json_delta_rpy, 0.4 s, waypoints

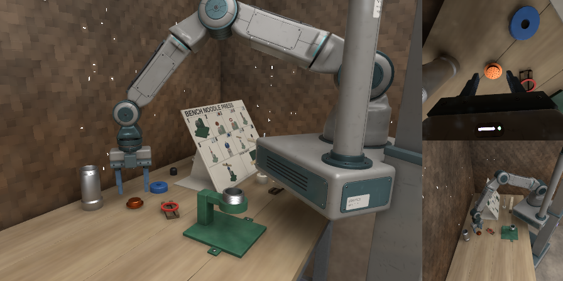R 315 533 55, 0 -1 -100, -10 -100 1, 62. Base. Camera -492 561 390, 92 -30 -24, -31 -95 0

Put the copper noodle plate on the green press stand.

{"arm": {"position": {"x": -5.1, "y": -0.9, "z": -31.8}}, "base": {"forward": 0.2, "left": 0.0, "turn_left": 0.0}}
